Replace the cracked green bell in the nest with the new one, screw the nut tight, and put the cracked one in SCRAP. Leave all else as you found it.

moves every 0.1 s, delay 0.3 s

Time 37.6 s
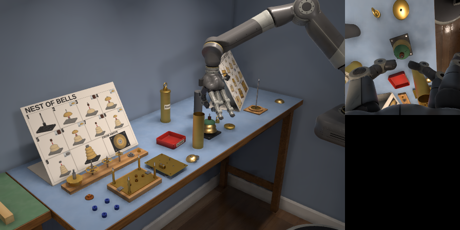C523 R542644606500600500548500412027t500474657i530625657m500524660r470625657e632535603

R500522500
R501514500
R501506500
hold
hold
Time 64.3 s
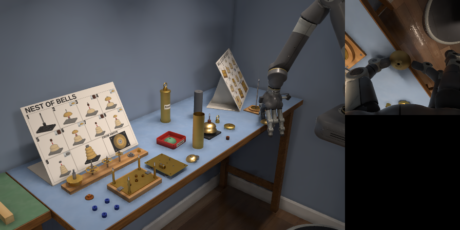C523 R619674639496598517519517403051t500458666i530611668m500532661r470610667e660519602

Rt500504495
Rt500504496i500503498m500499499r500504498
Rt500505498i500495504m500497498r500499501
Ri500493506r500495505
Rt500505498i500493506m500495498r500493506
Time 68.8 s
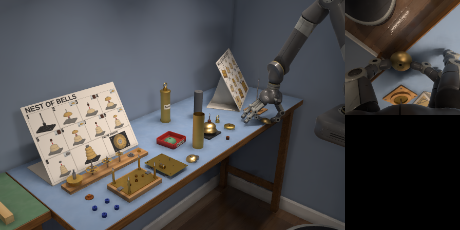C523 R616671642492600500400492495044t500461660i530606671m500528659r470606670e659520603

R497496502
hold
R500500500
R499499499501499500500
R493495497500494500500
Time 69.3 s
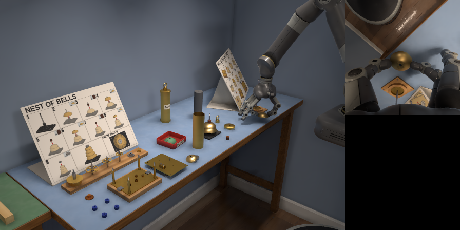C523 R613667644500600500400500495044t500461660i530603672m500528659r470603672e655520600

R486490492500489499500
R476484487500482499500
R467478483500475499500
R464475481501472499500
R463474480501472499500
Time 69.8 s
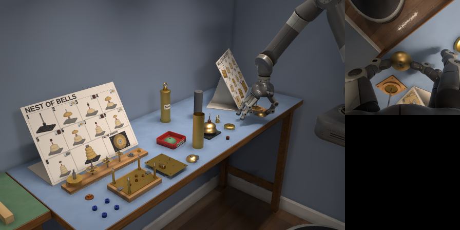C523 R607663641500600500403501478044t500461660i530603672m500528659r470603672e655519597

R464475480500473499500
R463476481500473499500
R463479481501472500500
R463482480501471500500
R463487480501472500500
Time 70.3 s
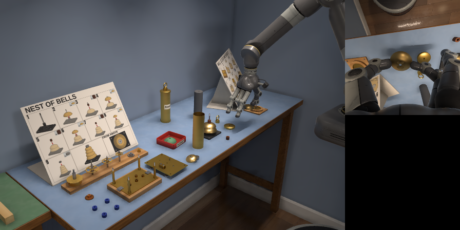C523 R585647629502600503432503427044t500461660i530603672m500528659r470603672e653517592

R463492480500473500500
R463496480500472500500
R464499481501472500500
R464500481501473501500
R464500481501473501500
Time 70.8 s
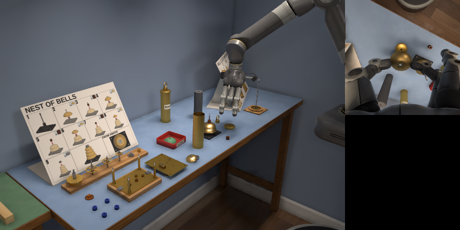C523 R566642619500600504476504403044t500461660i530603672m500528659r470603672e646521592

R464501480501472501500
R466504481501473501500
R474508486501480501500
R484510491500488501500
R493507496500494501500
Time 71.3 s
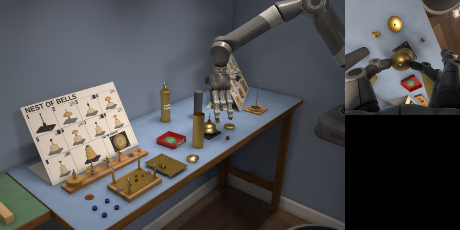C523 R546643608497600506529506405044t500461660i530603672m500528659r470603672e635528595

hold
hold
hold
R501507501
R501514500
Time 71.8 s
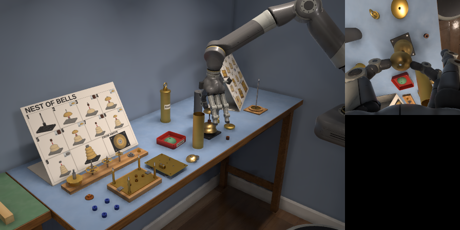C523 R541646605496600505540507409044t500461660i530603672m500528659r470603672e631531596

R501514500
R501511500
R501508500
R500506500
hold
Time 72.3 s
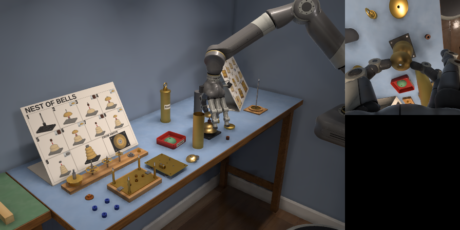C523 R542652606496600505540507409044t500461660i530603672m500528659r470603672e630533597

hold
hold
R500500500
R500501500
R501507500
R501513500
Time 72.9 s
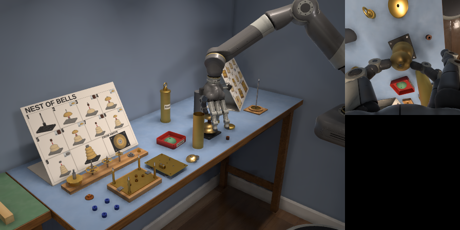C523 R542653606496600505540507409044t500461660i530603672m500528659r470603672e629534597

R500514500
R500512501t500503499m500496499
R500506500t500501500m500499500
Rt500499501m500501500
Rt500498503m500502500
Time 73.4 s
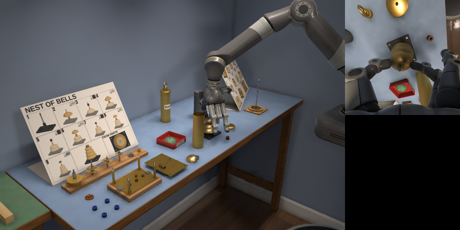C523 R542659606496600505540506409043t500461660i530603672m500528659r470603672e627536598

Rt500496506m500503500
Rt500495507m500504501
Rt500493510i500510494m500510511r500510494
Rt500495506i500514491r500513492
Rt500499502i500515490m500507508r500513491
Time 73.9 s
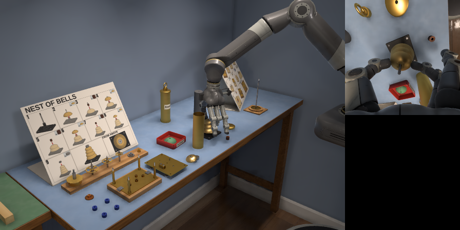C523 R542660606496600505540507409050t500458664i530603672m500531659r470603672e627536598

Rt500503498i500512491r500511492
Rt500503498r500509493
Ri500504496
R500498501t500503497
R500491501t500502498
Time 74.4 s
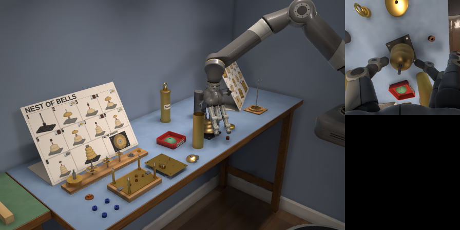C523 R542660606496600505540507409064t500454671i530622660m500542670r470620661e627536598

R500483500499500499500r500501499
R500472500497500498500
R500465500496501497500
R503469499497503498500
R507479496498506498500t500502497m500495493
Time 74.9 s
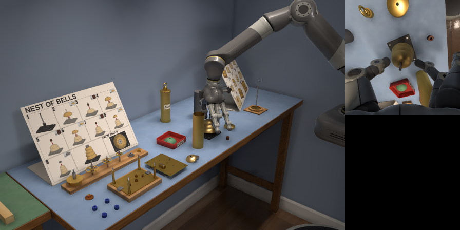C523 R542654606497600504540505409062t500457669i530624657m500542671r470624657e629534598

R516489489499514499500t500509491m500488490
R525500483499522500500t500511490m500488491
R530516480500525500500m500490496
R529532481500525499500t500505496m500493498
R524541484500521499500m500495500
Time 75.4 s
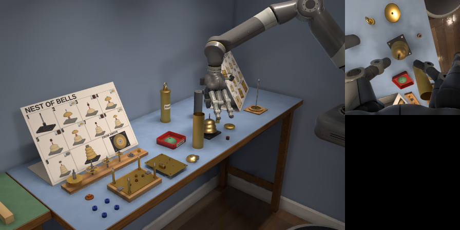C523 R547642602499600500525500403047t500462663i530624657m500533663r470624657e636527594

R520542487500517500500t500502501
R515532491500512500500t500503501m500499500
R509520494499508500500t500504501
R504509497
hold
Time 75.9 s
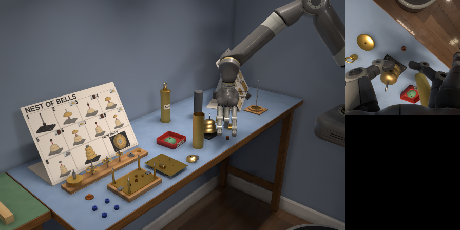C523 R561661593500600501484501401031t500470657i530624657m500524660r470625657e634527590

hold
R500500500
R500502500
R500511501
R499521501
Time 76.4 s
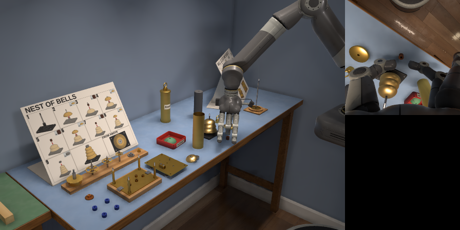C523 R562665592500600500479500402027t500473658i530624657m500524660r470625657e634527591

R499523501
R500519500
R500510499
R500503500
hold
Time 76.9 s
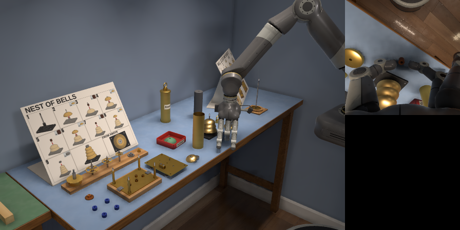C523 R562674592500600500479500402027t500473658i530624657m500524660r470625657e628532593

Rt500503500m500496500
Rt500504500m500495500
Rm500495500
Rt500504500m500495500
Rm500495500
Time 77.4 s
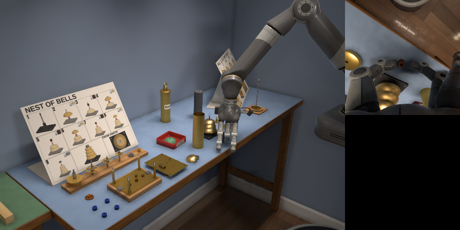C523 R562675592500600500479500402023t500475658i530624657m500521660r470625657e628532593

Rt500503500m500495500
Rt500504500m500495500
Rt500504500m500498500
Rt500500499i500499501m500498498r500499501
Rt500501498i500494505m500496497r500493506
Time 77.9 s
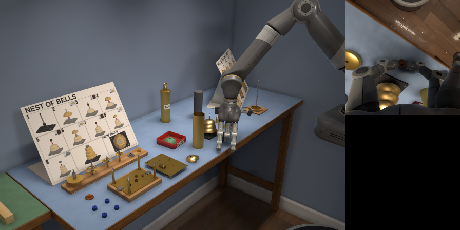C523 R562675592500600500479500402011t500480659i530624657m500515661r470625657e628532593

Ri500493506
Rt500503499i500492506m500495499r500492506
Ri500492506r500492506
Ri500492506r500492506
R501501500501500500500i500493505m500496498r500492506
Ri500493505r500492505
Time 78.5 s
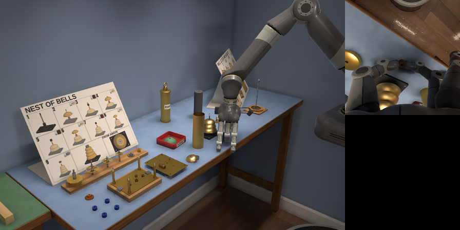C523 R562675592500600500479500402011t500480658i530616663m500514660r470618663e628532593

R500501500
R500501501r500492505
R501498501
R501494500
R500487500r500494504
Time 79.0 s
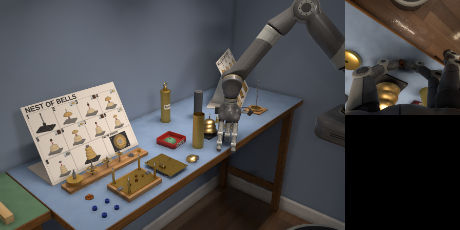C523 R562674592499600499480499402011t500480658i530607670m500514661r470614665e628532593

R500481500r500496503
R500481500
R500485499
R500492500
R500497500
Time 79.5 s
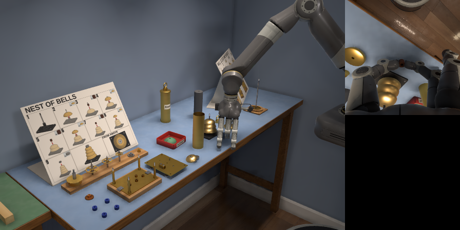C523 R562668592500600500479500402011t500480658i530606671m500514661r470607670e632528591

hold
hold
R497494503500498500500
R493485505500495500500
R488472509500491500500
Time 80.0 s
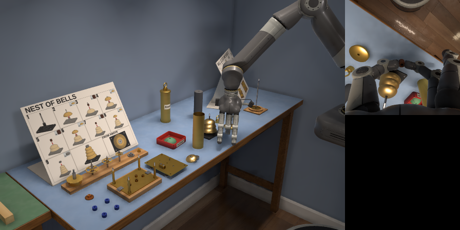C523 R562665592500600501479500402011t500480658i530606671m500514661r470606671e633527590

R483462512500487500500
R479459515499485499500
R476464516499483499500
R473479518500480500500
R473495519500480500500
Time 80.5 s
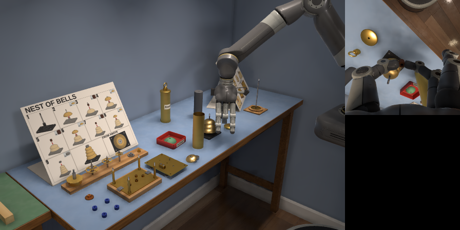C523 R554648598500600500499500400011t500480658i530606671m500514661r470606671e637526592

R479506515500485500500
R486510509500490500500
R494506504
hold
R500500500501500501500
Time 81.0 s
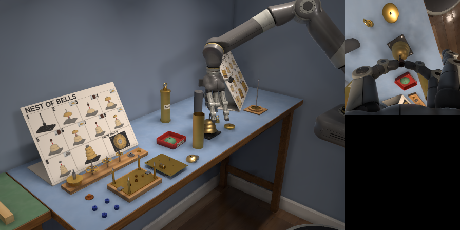C523 R542645606501600499530499405011t500480658i530606671m500514661r470606671e630533598

hold
hold
R500505500t500502499m500495497
R500509499
R500510499
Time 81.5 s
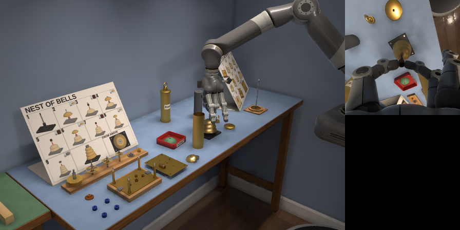C523 R541646606500600500531500405011t500480658i530606671m500514661r470606671e630533598

R500507500
R501504501
hold
hold
hold
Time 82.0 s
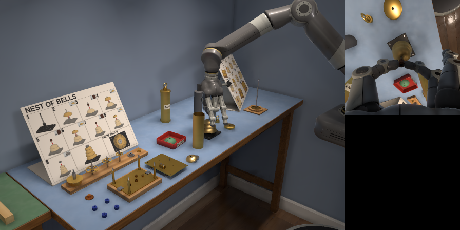C523 R541650606500600500531500405011t500480658i530606671m500514660r470606671e629535599

R500506500
R500512500
R500513500
R500510500t500502500m500497499
R500505500t500501500m500499500
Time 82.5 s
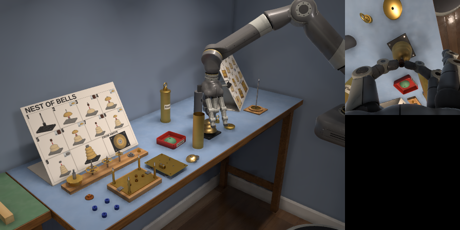C523 R541653606500600500531500405010t500480658i530606671m500513660r470606671e628536599

Rt500499500m500501500
Rt500498500m500502500
Rt500496499m500503499
Rt500495500m500504500
Rt500495500i500509494m500508500r500509494
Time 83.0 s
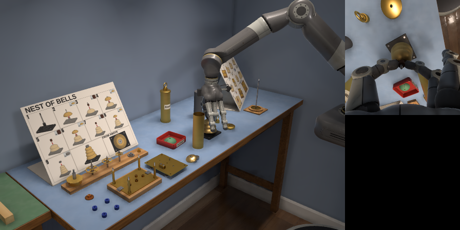C523 R541655606500600500531500405013t500478658i530606671m500515660r470606671e627537600

Rt500498500i500514490r500514490
Ri500514490m500505500r500514489
Ri500510492r500510492
Ri500506495r500506495
Rr500504497
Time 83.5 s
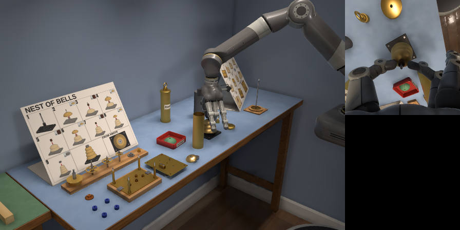C523 R541655606500600500531500405026t500474658i530618662m500523660r470618663e627537600

R500498500i500502498
R500491500
R500481500
R499468497i500503497
R498458492500499499500t500496500m500504500
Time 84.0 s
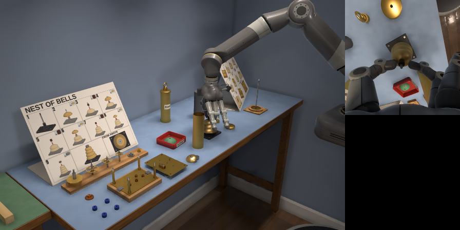C523 R541653606500600500531500405027t500474658i530622659m500524660r470625657e628536599

R494453483500498498500t500489502m500512503
R489455474501498497500t500488504m500512504
R484470462501497495500t500491503
R480486451501496495500t500495502
R478497446502495494500
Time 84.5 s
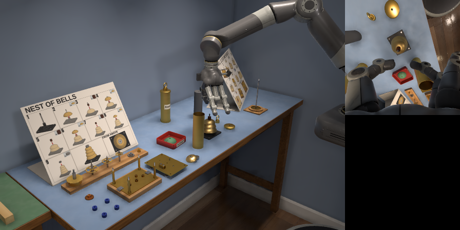C523 R539632599502600501533500406044t500466660i530622659m500533663r470625657e631530593

R479500445503495494500t500499500m500501500
R479502445502495495500
R479505446502495496500
R480517450502496496500
R483530456502497496500
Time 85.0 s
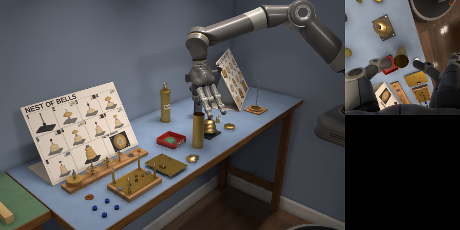C523 R527628570512599505541500409052t500461662i530622659m500537664r470625657e615539579

R487543468502497497500
R491551479501498499500
R494554485500499500500
R496551489500499500500
R497539492
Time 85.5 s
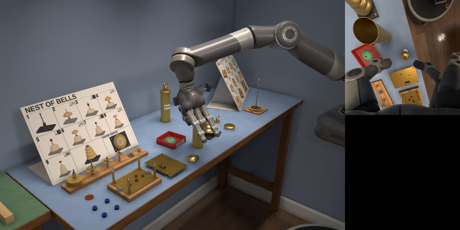C523 R519646549518598509546500411052t500461661i530622659m500537664r470625657e601558565

R498524496
R500511499
R500503500
R500500500500499500500
hold
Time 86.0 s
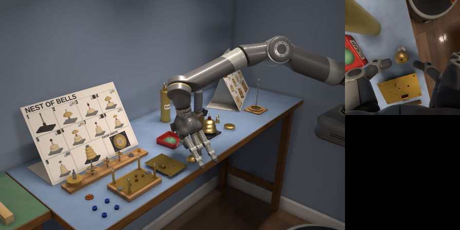C523 R518665545519598510547500412052t500461661i530622659m500537664r470625657e596568563

hold
R501509501
R501518500
R501521500
R501517500500500501500
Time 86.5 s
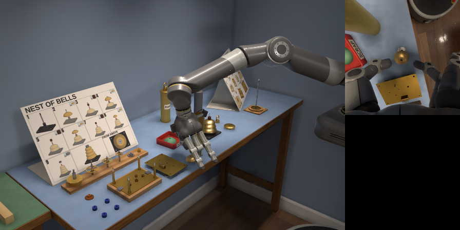C523 R518667545519598510548500412052t500461661i530622659m500537664r470625657e596568563

R501510500
hold
R499501501
Rt500499501
Rt500508497i500502498m500492497
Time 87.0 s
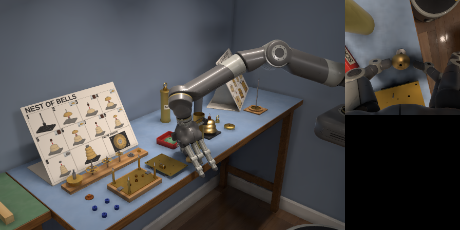C523 R518673545518598510548500412052t500461661i530622659m500537664r470625657e595571563

Rt500512497m500488497
Rm500489497
Rt500503499i500503497m500497498
Rt500494501i500502498m500495497r500499501
Rt500496501i500498501m500493497r500494505
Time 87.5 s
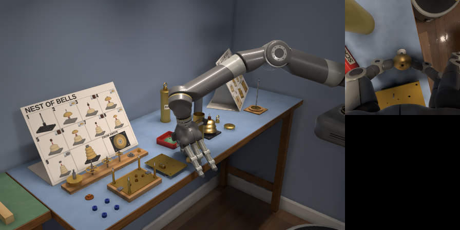C523 R518674545518598510548500412038t500469659i530621660m500530662r470625657e595571564

Ri500495504r500493506
R501498500t500504497i500495504m500493499r500492506
R501495500i500497502m500495499r500492506
R500488501498500504500i500499501r500492506
R501481501494500510500t500504498m500495499r500492505
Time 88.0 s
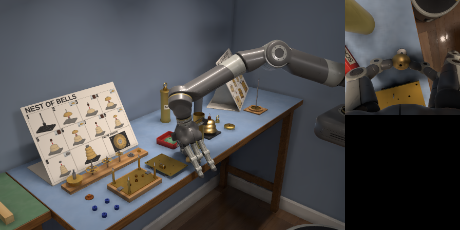C523 R518673545518598510548500412036t500465659i530613667m500525660r470616664e595571564

R503478501493500512500i500501499r500492505
R503481501494500511500r500493504
R501488499495500507500r500493504
hold
hold
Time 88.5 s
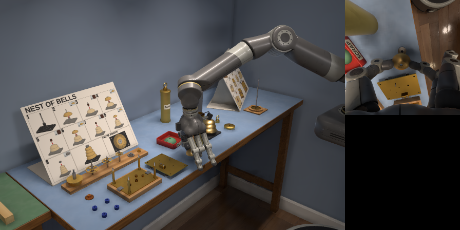C523 R518665545502600502548501412036t500466658i530608670m500526661r470606671e602556573

hold
R501491502
R502481505
R503465508
R504453510
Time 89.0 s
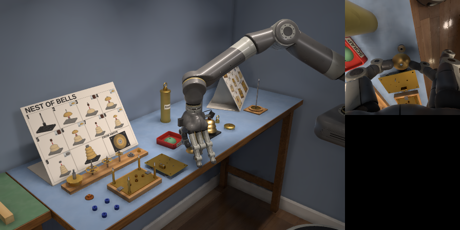C523 R518662545500600500548500412036t500466658i530607671m500526661r470601673e604553575

R505448514
R508449519
R511457530
R516468541
R518482549
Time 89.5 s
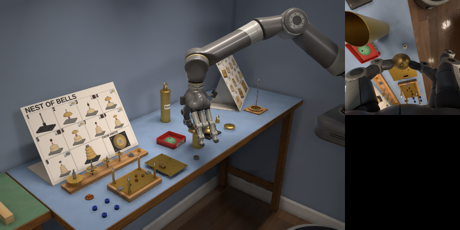C523 R521638552499600499548500412036t500466658i530606671m500526661r470601673e613541577

R520492552
R521498553
R520501553
R520508552
R519516549
